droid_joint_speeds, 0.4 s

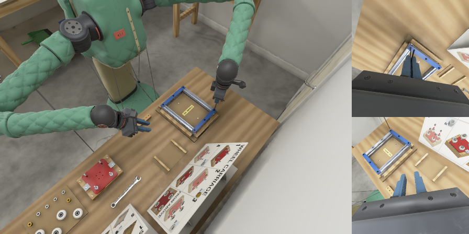R joints 71 80 -65 127 99 -53 -11, 661 -326 170, 41 58 -70, 81 -58 0, 22. L joints 107 27 -104 95 -76 82 88, 796 13 150, 0 0 -100, 38 -92 0, 2. Torso joints 591. Base. Camera 1018 -549 974, -32 37 -87, 74 67 2

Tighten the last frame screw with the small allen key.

[0.00, 0.00, 0.00, 0.00, 0.00, 0.00, 0.00, 0.80, -0.02, 0.00, -0.01, 0.01, -0.02, -0.02, 0.01, 1.00, 0.000, 0.000, 0.000, 0.000]
